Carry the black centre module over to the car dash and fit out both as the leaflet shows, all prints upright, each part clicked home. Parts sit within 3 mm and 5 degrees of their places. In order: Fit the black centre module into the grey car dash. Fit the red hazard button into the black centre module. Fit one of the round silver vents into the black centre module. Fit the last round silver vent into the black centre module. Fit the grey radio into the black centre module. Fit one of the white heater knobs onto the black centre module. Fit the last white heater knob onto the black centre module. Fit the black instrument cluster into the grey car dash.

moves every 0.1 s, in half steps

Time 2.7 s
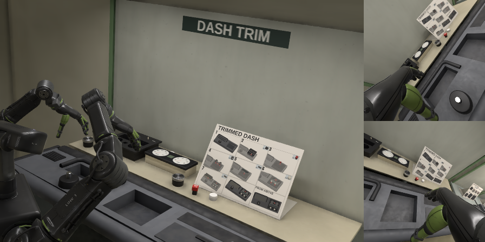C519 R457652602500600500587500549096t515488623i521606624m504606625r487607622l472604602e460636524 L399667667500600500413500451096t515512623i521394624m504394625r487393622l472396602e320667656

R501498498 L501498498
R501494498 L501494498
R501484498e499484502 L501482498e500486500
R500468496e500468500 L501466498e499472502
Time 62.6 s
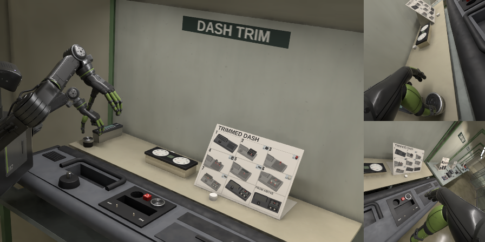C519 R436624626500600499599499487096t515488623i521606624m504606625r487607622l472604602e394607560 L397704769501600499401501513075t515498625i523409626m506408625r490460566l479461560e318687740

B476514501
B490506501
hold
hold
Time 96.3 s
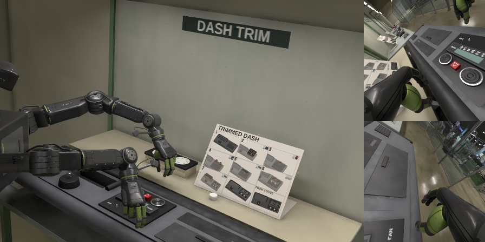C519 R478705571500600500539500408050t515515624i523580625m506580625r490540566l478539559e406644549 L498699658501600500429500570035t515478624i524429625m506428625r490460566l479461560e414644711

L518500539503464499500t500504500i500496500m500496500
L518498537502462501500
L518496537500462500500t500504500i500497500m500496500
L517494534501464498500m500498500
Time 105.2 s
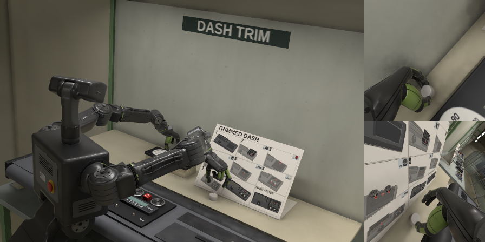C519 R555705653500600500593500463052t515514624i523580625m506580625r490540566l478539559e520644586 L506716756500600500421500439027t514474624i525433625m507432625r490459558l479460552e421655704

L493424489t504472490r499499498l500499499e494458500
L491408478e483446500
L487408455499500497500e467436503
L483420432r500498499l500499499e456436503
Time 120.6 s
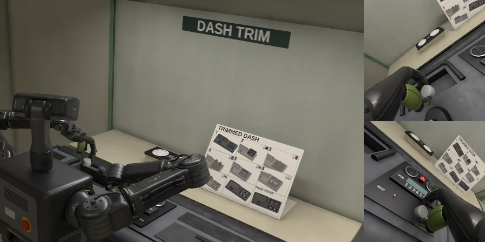C519 R473712596502600502561497579027t515525624i524568625m507567625r490542556l478542551e522640542 L415693660505600499439502420026t515475624i524433625m506433625r490457556l478458551e321647632

R501506498
R501506498
R501506498
R501506496
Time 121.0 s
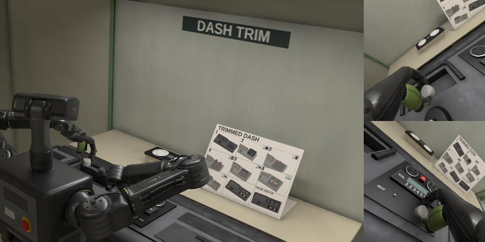C519 R473713596502600502561497579027t515525624i524568625m507567625r490542556l478542551e522641542 L415692660505600499439502420026t515475624i524433625m506433625r490457556l478458551e321647632

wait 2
R501502496t501515496i498491498m500493498
R501500496t500501500i500500501m500499500
R501498496t500498500i500502500m500502500
Rt500496500i500504500m500504500 L502498494
R500496496t500492500i500509499m500509500r500499502l500499501 L511502483
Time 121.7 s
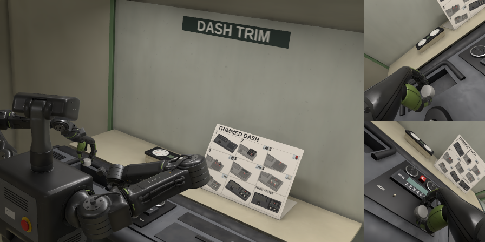C519 R473713596502600502561497579033t515523624i524571626m507570625r490542556l478542551e522641542 L415693660505600499440502420026t515475624i524433625m506433625r490457556l478458551e322646632

R501490496t500492500m500508500r501497503l501498505 L525506467
R504466495500500500500t500496500i500504500m500505500r500498506l500499504 L542512445
R511440493r500499504l501498504 L553518430
R533424485r500500503l500499504 L560518424e572460529
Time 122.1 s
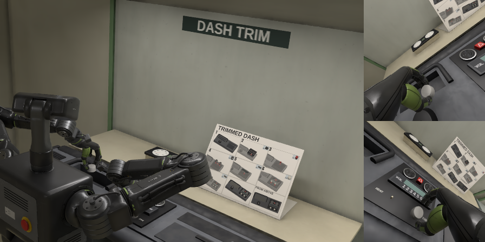C519 R474706596502600502561497579047t515516624i524578626m507577625r490540561l478540555e522637538 L424696650505600499439502420026t515475624i524433625m506433625r490457556l478458551e330642636

R558422475r500500502l501499504 L561516420e586456527
R580442463499500502500r500500502 L562518418e595462526
R593468456r500500502 L562520418e607468522
R601488452r500500502 L564522419e617474518
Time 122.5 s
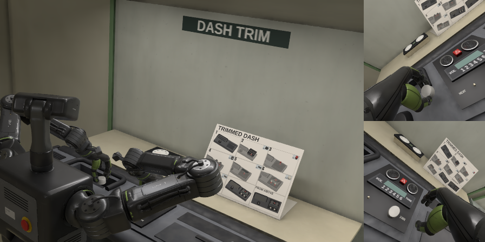C519 R490694589501600501561498579046t515516624i524577626m507577625r490540564l479539559e529634515 L437700633505600499439502420026t515475624i524433625m506433625r490457556l478458551e351633641

R603496451 L563522421e624480510
R601498452497500501500r500500501 L561522422e626488500
R598494455 L557520427e616494492
R597494457 L542518443e591500489
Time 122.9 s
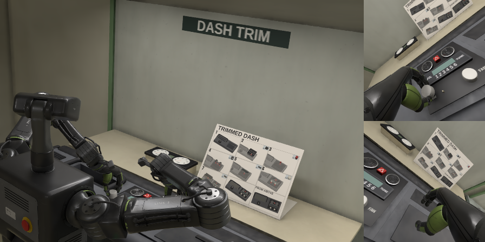C519 R513693579500600500561500579046t515516624i524577626m507577625r490540565l479539559e532643490 L451705616504600500440502420026t515475624i524433625m506433625r490457556l478458551e378630642

R593496456 L527512461
R573496465500500500500 L511504481
R549498478
R522498491
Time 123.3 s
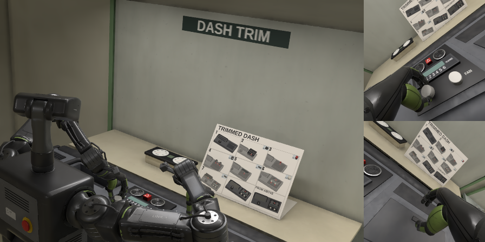C519 R530693571500600500561500579046t515516624i524577626m507577625r490540565l479539559e530650476 L455707611505600500440502420026t515475624i524433625m506433625r490457556l478458551e386631640

R505498498
hold
hold
hold
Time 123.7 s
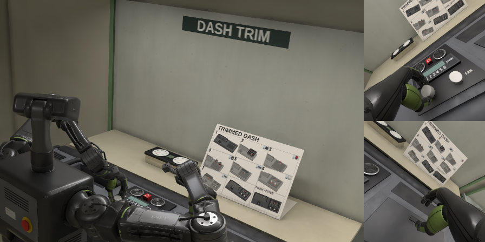C519 R531693571500600500561500579046t515516624i524577626m507577625r490540565l479539559e529650476 L455707611505600499440502420026t515475624i524433625m506433625r490457556l478458551e386631641

hold
R496496500
R493496502
hold
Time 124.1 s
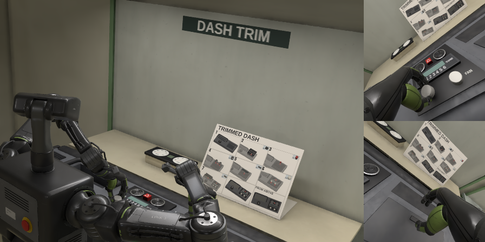C519 R530693571500600500561500579046t515516624i524577626m507577625r490540565l479539559e530650476 L455707611505600499439502420026t515475624i524433625m506433625r490457556l478458551e386631641

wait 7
L498500499
L498502499501502503500
L498504499
L496504499
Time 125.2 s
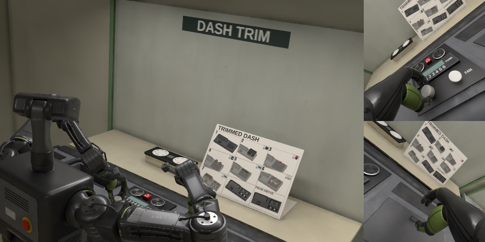C519 R530693571500600500561500579046t515516624i524577626m507577625r490540565l479539559e530650476 L455708611503600500439502421026t515475624i524433625m506433625r490457556l478458551e387631640

L496506499
L496506499
L498506499
L498506499
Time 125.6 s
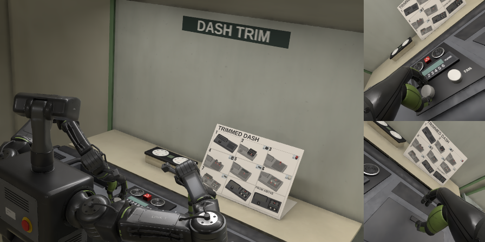C519 R530693571500600500561500579046t515516624i524577626m507577625r490540565l479539559e530650476 L455710610503600500439502421026t515475624i524433625m506433625r490457556l478458551e387632641

L498506499
L496506500
L496506500
L498506499t502472490i497516495m500512496
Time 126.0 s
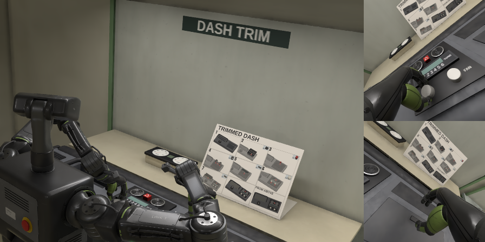C519 R530693571500600500561500579046t515516624i524577626m507577625r490540565l479539559e530650476 L455711611503600500439502421026t515475624i524433625m506433625r490457556l478458551e388633641

L498506499
L497506501
L496508500
R497498501
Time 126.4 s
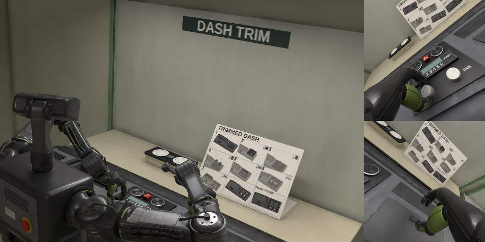C519 R530693571500600500561500579046t515516624i524577626m507577625r490540565l479539559e530650476 L455712610504600500439502421027t515475624i524433625m506433625r490457556l478458551e388634641

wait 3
L496502500t501484496i499509498m500507498
L496500500t500499500i500501500m500501500
L497498501t500502500i500498500m500498500
Lt500504500i500496500m500496500
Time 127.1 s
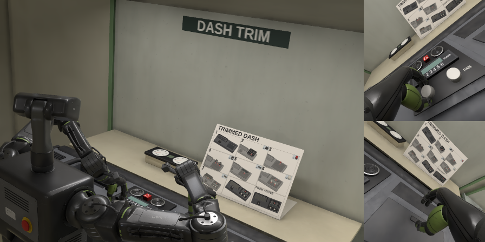C519 R530693571500600500561500579046t515516624i524577626m507577625r490540565l479539559e530650476 L455712611503600500439502421030t515477624i524432625m506432625r490457556l478458551e388634641

L496496499t500508500i499491500m500491500r500501502l500501501
L496490500t500501500i500497500m500497500r500502504l500502503
L499468508t500505500i500495500m500495500r500501504l500501503e488478491
L501450520t500504500i500495500m500495500r500501502l501502503
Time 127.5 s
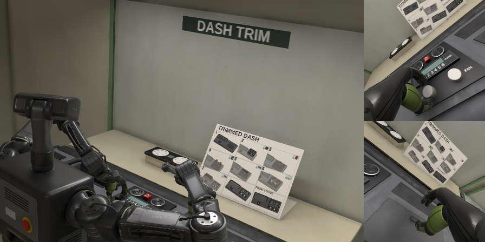C519 R530693571500600500561500579046t515516624i524577626m507577625r490540565l479539559e530650476 L455709611503600500439502421040t515481624i524426625m506426625r490458559l478460553e387632641

L506444547502500501500t500506500i500494500m500494500r500502504l501501505
L510450576i500496500m500496500
L512466594t500505500i500495500m500495500r500502503l501500504
L509480602t500505500i500495500m500495500r500500502e452508508
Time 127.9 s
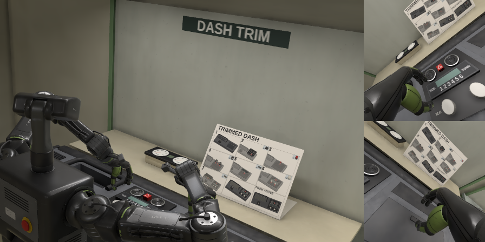C519 R530693571500600500561500579046t515516624i524577626m507577625r490540565l479539559e530650476 L457699626503600501439502421054t515488624i524419626m507419625r490461563l479461558e376629642

L511492602t500506500i500494500m500494500r500500502l500500501e467512507
L514496601500500500500e480516508
L513500603t500506500i500494500m500494500r500499501
L512498605t500505500i500495500m500495500r500499501
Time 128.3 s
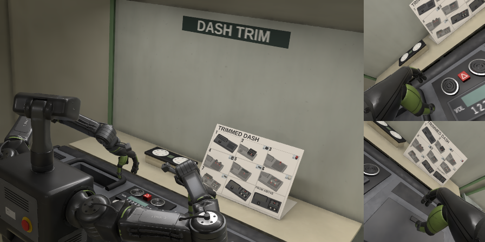C519 R530693571500600500561500579046t515516624i524577626m507577625r490540565l479539559e530650476 L461698649502600500439501421066t515494624i524412626m507412626r490460565l478461559e370633643

L512500605502498501500t500507500i500493500m500493500
L515498604e513516505
L515500604t500507500i500494500m500494500e519518505
L511500602t500506500i500494500m500494500e524518505
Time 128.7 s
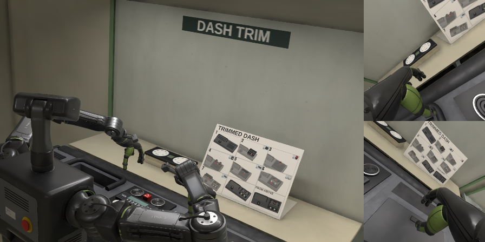C519 R530693571500600500561500579046t515516624i524577626m507577625r490540565l479539559e530650476 L464699669501600500439501421080t515501624i524406626m507406626r490460566l478461559e372637645

L510500600t500506500i500494500m500494500
L510500600503500499500t500505500i500495500m500494500
L513498598t500505499i500496499m500495500
L515498593t500505499i500496499m500495500
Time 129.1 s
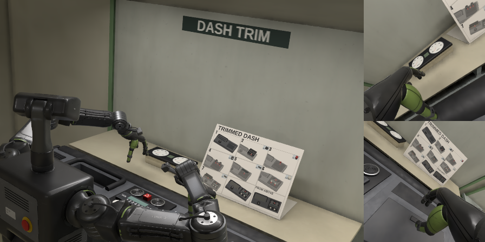C519 R530693571500600500561500579046t515516624i524577626m507577625r490540565l479539559e530650476 L467699694501600500439501421096t515509624i524397625m507397626r490460566l478461559e380643646

L515496574502500501500
L511498551i500496499
L504496525
hold
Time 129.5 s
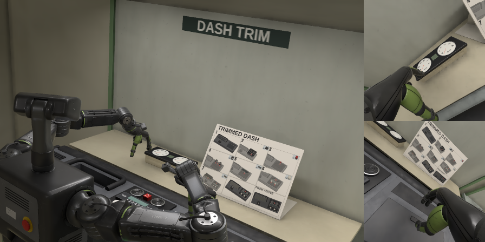C519 R530693571500600500561500579046t515516624i524577626m507577625r490540565l479539559e529650476 L469699707501600501439501421096t515512623i524395624m507394626r490460566l478461559e390648645

hold
hold
hold
hold
hold
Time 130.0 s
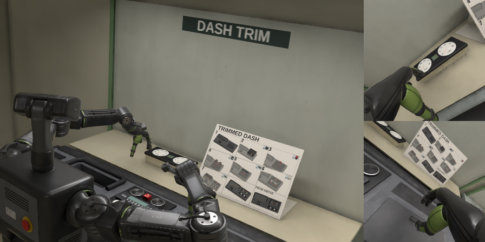C519 R530693571500600500561500579046t515516624i524577626m507577625r490540565l479539559e529650476 L469699707501600501439501421096t515512623i524394624m507394626r490460566l478461559e389648645

hold
B503498500
L498498499 B512493500
B525485499
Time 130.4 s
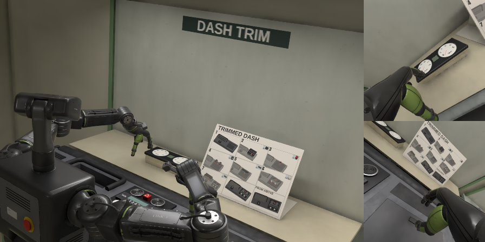C519 R532692572501600500561499579046t515516624i524577626m507577625r490540565l479539559e532650477 L471698708502600501439502421096t515512623i524394624m507394626r490460566l478461559e392648646

B537478499
B544474499
B547472499
B545473499
